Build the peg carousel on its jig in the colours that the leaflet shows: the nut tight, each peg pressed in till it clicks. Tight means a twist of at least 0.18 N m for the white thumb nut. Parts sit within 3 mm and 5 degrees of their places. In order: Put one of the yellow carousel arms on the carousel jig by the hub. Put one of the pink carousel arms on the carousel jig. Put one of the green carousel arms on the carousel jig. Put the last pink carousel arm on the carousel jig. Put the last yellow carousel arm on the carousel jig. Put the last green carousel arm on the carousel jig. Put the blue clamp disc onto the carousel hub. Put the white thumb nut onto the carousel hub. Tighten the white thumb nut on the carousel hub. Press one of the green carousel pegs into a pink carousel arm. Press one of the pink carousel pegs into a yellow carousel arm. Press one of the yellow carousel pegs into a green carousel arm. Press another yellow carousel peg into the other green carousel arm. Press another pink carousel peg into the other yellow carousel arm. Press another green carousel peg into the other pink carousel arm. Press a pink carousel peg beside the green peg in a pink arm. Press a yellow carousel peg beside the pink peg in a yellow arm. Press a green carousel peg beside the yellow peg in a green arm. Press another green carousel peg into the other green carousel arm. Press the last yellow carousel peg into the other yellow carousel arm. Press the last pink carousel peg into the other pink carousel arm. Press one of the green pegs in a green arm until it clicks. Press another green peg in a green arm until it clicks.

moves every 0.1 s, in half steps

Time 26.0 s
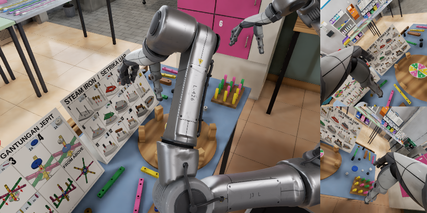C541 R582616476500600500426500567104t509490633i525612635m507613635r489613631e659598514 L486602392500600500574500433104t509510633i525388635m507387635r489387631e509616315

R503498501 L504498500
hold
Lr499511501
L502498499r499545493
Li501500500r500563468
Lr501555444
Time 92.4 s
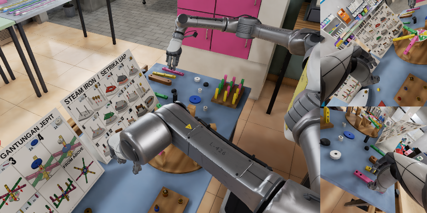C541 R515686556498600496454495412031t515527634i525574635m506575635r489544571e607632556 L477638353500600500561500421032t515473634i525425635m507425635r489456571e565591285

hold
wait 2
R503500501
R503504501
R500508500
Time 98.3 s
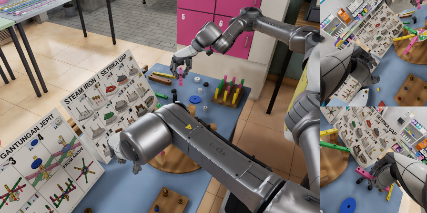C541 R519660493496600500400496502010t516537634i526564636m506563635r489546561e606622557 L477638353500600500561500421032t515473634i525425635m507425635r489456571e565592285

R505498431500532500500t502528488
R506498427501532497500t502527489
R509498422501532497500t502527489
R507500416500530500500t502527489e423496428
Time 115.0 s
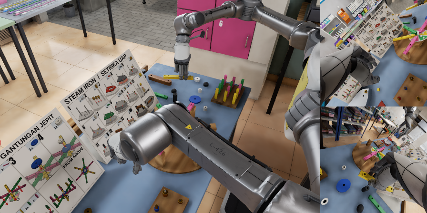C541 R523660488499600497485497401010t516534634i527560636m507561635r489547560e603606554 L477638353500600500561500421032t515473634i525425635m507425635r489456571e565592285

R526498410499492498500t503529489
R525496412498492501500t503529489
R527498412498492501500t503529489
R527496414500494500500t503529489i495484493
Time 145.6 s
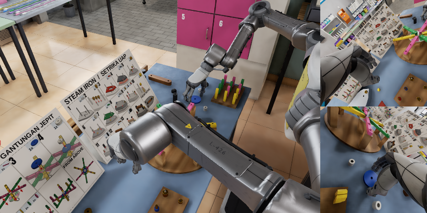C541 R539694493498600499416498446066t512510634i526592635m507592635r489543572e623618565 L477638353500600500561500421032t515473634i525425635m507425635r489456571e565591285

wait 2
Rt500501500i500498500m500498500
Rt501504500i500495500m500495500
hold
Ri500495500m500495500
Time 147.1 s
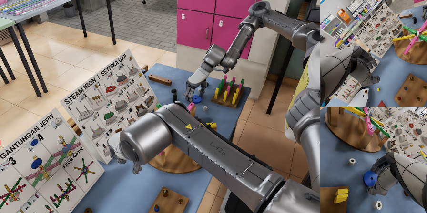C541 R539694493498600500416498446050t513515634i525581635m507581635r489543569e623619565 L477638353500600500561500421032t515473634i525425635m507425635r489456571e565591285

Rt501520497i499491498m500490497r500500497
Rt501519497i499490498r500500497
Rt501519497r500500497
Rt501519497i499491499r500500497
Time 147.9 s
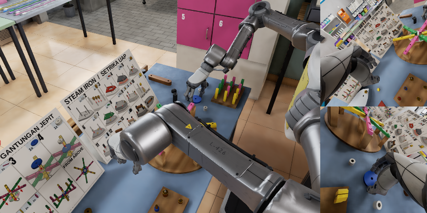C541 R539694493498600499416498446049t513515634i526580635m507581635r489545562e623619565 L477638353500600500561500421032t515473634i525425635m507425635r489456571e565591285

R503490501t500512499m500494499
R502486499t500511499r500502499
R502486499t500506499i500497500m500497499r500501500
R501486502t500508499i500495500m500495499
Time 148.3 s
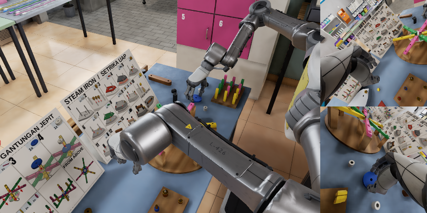C541 R539691493498600499416498446041t514520634i525578635m507578635r489546561e623617565 L477638353500600500561500421032t515473634i525425635m507425635r489456571e565591285

R503488501t500509499
R503492501t501509499m500494499
R503494501t501510498r500500499
Rt501510498
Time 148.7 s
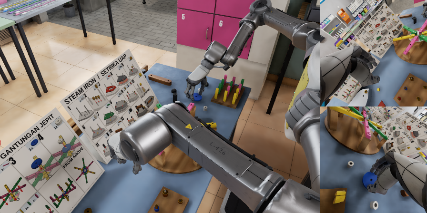C541 R539690493498600499416498446040t514520634i526576636m507577635r489546561e623616565 L477638353500600500561500421032t515473634i525425635m507425635r489456571e565591285

Rt501509499
hold
hold
R502500499
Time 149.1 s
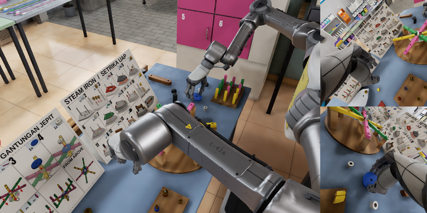C541 R539690493498600499416498446040t513520634i526576636m507577635r489546560e623616565 L477638353500600500561500421032t515473634i525425635m507425635r489456571e565591285

R502502499
R503504501
R503506501
R503508501
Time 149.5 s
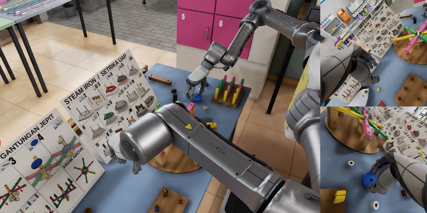C541 R539691493498600499416498446040t513520634i526576636m507577635r489546560e623617565 L477638353500600500561500421032t515473634i525425635m507425635r489456571e565591285

R503508501
R504506501
R504504499
hold
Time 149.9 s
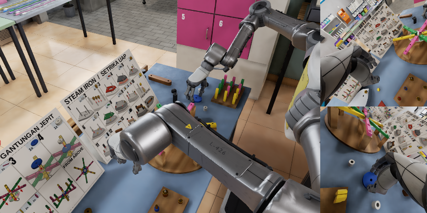C541 R539692493498600499416498446040t513519634i526576636m507577635r489546560e623618565 L477638353500600500561500421032t515473634i525425635m507425635r489456571e565591285

hold
Rt501507499i499497499m500497499
Rt500502500i500499500m500499500
R503500501t500499500i500501500m500501500
hold
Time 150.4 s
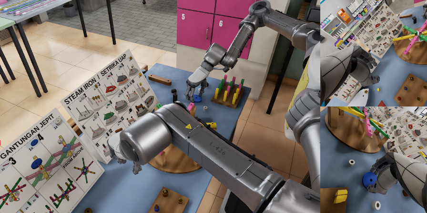C541 R539692493498600499416498446042t513519634i526577636m507577635r489546560e623618565 L477638353500600500561500421032t515473634i525425635m507425635r489456571e565591285

Rt500499500i500501500m500501500
R503500501t500498500i500501500m500501500
Rt499496500i500503500m500503500
Rt499492500i500508500m500508500r500499503
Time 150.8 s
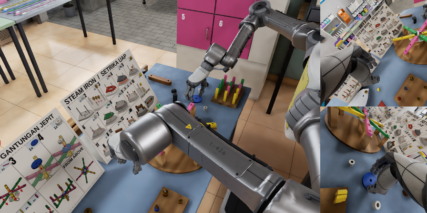C541 R539692493498600499416498446045t513518634i526579636m507580635r489546560e623618565 L477638353500600500561500421032t515473634i525425635m507425635r489456571e565591285

Rt498488500i500511500m500511500r500498506
Rt498485499i500512500m500511500r500497507
Rt498487499r500498507
Rm500504500r500499505
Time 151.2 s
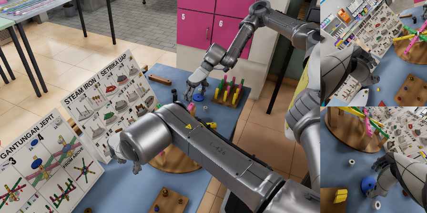C541 R539693493498600499416498446073t511502633i526592636m507592635r489543569e623618565 L477638353500600500561500421032t515473634i525425635m507425635r489456571e565591285

hold
Rt500499500r500501502
Rt500502500
Rt501503500r500500501
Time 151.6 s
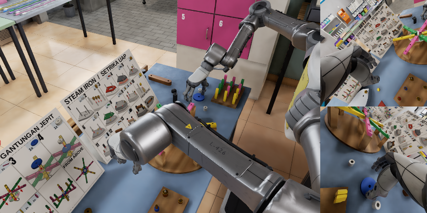C541 R539693493498600499416498446075t511501633i526592636m507593635r489544571e623618565 L477638353500600500561500421032t515473634i525425635m507425635r489456571e565591285

Rt501504500
Rt501504500
Rt501504500
hold
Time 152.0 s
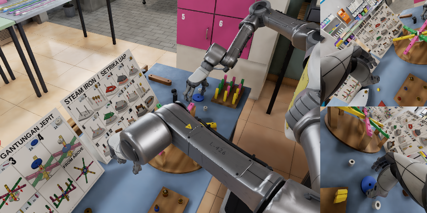C541 R539693493498600499416498446070t511506633i526592636m507593635r489543572e623618565 L477638353500600500561500421032t515473634i525425635m507425635r489456571e565591285

Rt500503501
hold
Rt500502501
Rt501505500i500498500m500498500
Rt500505500i499499500r500500499
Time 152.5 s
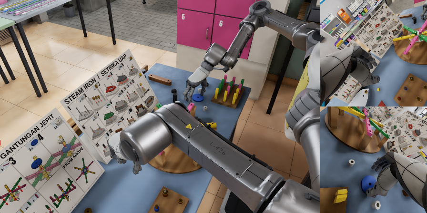C541 R539692493498600499416498446069t511507634i526592636m507593635r489543572e623618565 L477638353500600500561500421032t515473634i525425635m507425635r489456571e565591285

R503496501t500511500i499495500m499495500r500500497
R504492501t501518498i499491499m499491498
R505492503t500499500i500500499m500501500r500500501
R508492506i501503500m500503500
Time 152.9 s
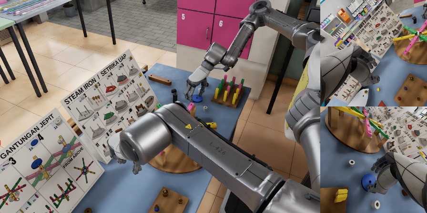C541 R539692493498600499416498446047t514522633i525585635m506586634r489543569e624617565 L477638353500600500561500421032t515473634i525425635m507425635r489456571e565591285

R511494509499500503500
R512496513497500503500
R514498512497500503500
R514500510497500505500
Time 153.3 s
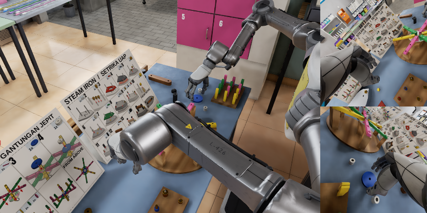C541 R542691496497600498416496446063t512511634i526590635m507590635r489543571e628617566 L477638353500600500561500421032t515473634i525425635m507425635r489456571e565591285

R511500509
R509500508
R509498508
hold
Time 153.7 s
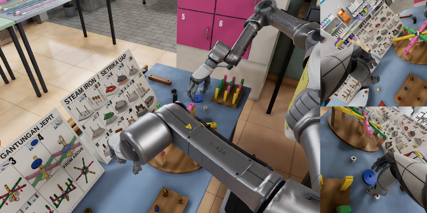C541 R543691497495600497416494446063t512511634i526590635m507590635r489543571e631617567 L477638353500600500561500421032t515473634i525425635m507425635r489456571e565591285

R505500503498500501500
hold
hold
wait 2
R504500499
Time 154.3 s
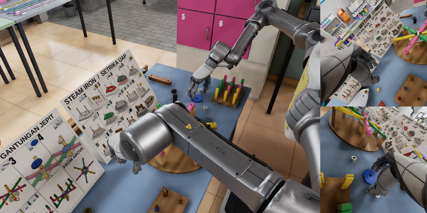C541 R544691498495600496416494446063t512511634i526590635m507590635r489543571e632617567 L477638353500600500561500421032t515473634i525425635m507425635r489456571e565591285

R504502501
R503504501
R503506501
R502508499
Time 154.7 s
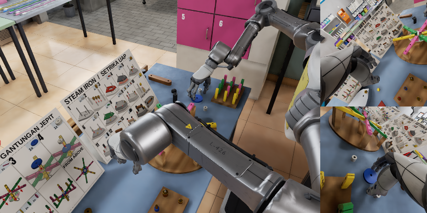C541 R544692498495600496416494446063t512511634i526590635m507590635r489543571e632618567 L477638353500600500561500421032t515473634i525425635m507425635r489456571e565591285

R502510499
R503510501
R503512503
R503514503m501502502
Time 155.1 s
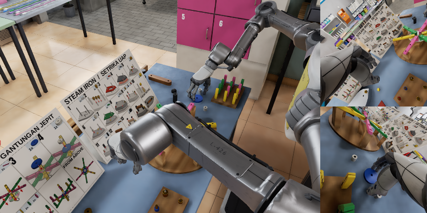C541 R544693497494600496416493446062t512511634i526590635m507590634r489543571e632620567 L477638353500600500561500421032t515473634i525425635m507425635r489456571e565591285

R503514503
R505514503501500497500i499501500
Rm500503503
hold
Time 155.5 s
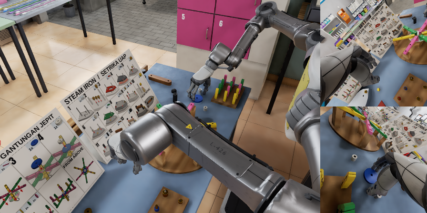C541 R543693497492600496417492445063t512511634i525591635m507589634r489543571e633620567 L477638353500600500561500421032t515473634i525425635m507425635r489456571e565591285

Rm500503503
hold
Rm500504503
hold
R504512501
R504510501m500504503
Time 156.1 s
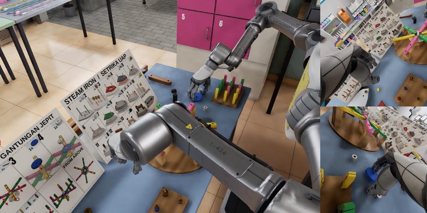C541 R543693497492600496417492446065t512511634i525591635m507593636r489543571e633621567 L477638353500600500561500421032t515473634i525425635m507425635r489456571e565591285

R504504501i501499500
R504496501m500499500
R505490503m500498499
R504488501m500497499
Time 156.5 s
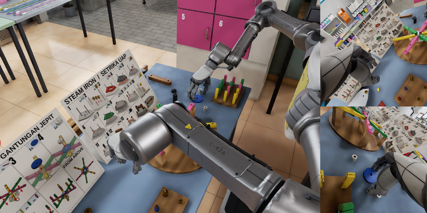C541 R544693498494600497416493446065t512511634i526591635m507593637r489543571e632619567 L477638353500600500561500421032t515473634i525425635m507425635r489456571e565591285

R502490499m500498499
R503492501m500499499
R503494501
hold
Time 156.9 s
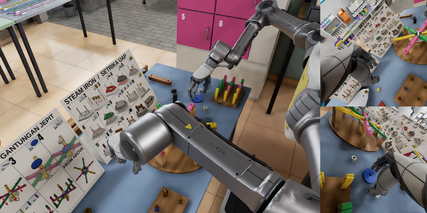C541 R544691498495600497416494446063t512511634i526591635m507591636r489543571e632618567 L477638353500600500561500421032t515473634i525425635m507425635r489456571e565591285

hold
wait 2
R502500499
R501498497
R499498496
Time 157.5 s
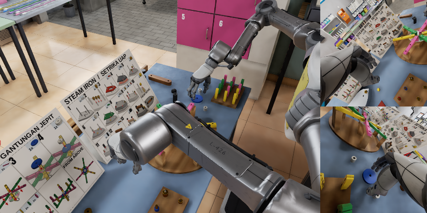C541 R544691497495600497416494446064t512511634i526591635m507591636r489543571e632618567 L477638353500600500561500421032t515473634i525425635m507425635r489456571e565591285

R498498494
R496500493
R496500493
R496502493
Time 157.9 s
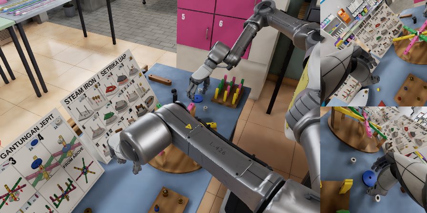C541 R542691496495600497416494446064t512511634i526591635m507591636r489543571e630618567 L477638353500600500561500421032t515473634i525425635m507425635r489456571e565591285

R498506492
R499510496
R502510499
R503510501
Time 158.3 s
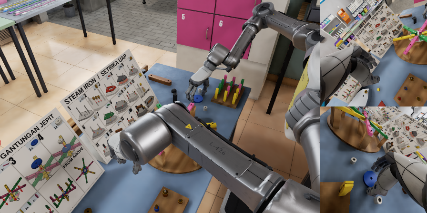C541 R542693495495600497416494446064t512511634i526591635m507591636r489543571e629621566 L477638353500600500561500421032t515473634i525425635m507425635r489456571e565591285

R503508501
R503506501
hold
R503508501
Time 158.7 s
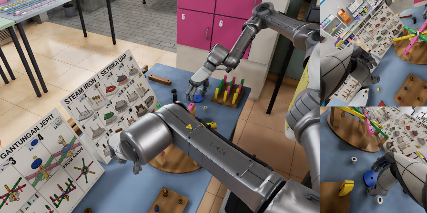C541 R541694495495600497416494446064t512511634i526591635m507591636r489543571e629621566 L477638353500600500561500421032t515473634i525425635m507425635r489456571e565591285

hold
Rt500501500
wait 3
R503506501500500500500t500501500
R503506501501500497500
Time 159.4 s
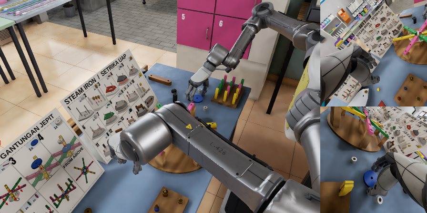C541 R541694495496600498416496446064t512511634i526591635m507591636r489543571e628621566 L477638353500600500561500421032t515473634i525425635m507425635r489456571e565591285

R503506501501500497500t500501500
R503504501
R503504501500500500500
hold
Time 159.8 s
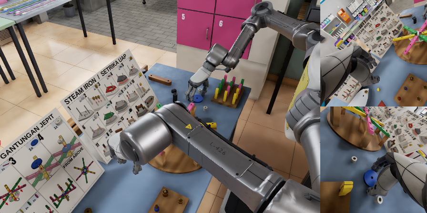C541 R542694495498600499416498446063t512512634i526591635m507591636r489543571e627620566 L477638353500600500561500421032t515473634i525425635m507425635r489456571e565591285

hold
Rt500502501i500498500m500498500
Rt501504501i500495500m500495500
Rt500505500i499498500m500498499r500500499
Rt501510499i499497500m500497499r500500497
Rt501514499i499496500m500496499
